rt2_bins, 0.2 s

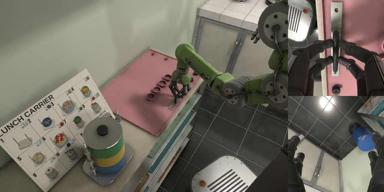R 409 -398 200, 0 0 -100, 42 91 0, 126, tips 18 -74 147, 18 74 147, -18 74 147, -18 -74 147. L 435 185 52, 0 0 -100, 91 42 0, 6, tips 18 10 146, 18 -11 146, -18 -11 146, -18 11 146. Base. Camera -148 760 859, 59 -37 -72, -53 -85 0

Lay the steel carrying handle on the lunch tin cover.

0 128 128 128 128 128 128 0 128 128 128 128 128 128 128 128 128 128 128 128 128 127 138 128 128 128 255 128 128 128 128 128 128 128 128 128 128 128 128 128 128 128
